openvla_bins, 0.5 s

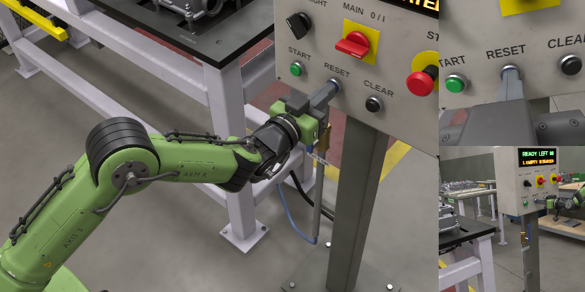R 213 -105 894, 70 -58 42, 71 46 -54, 0. Camera 1605, -11 -67 -73

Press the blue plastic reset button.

132 123 131 128 128 128 0
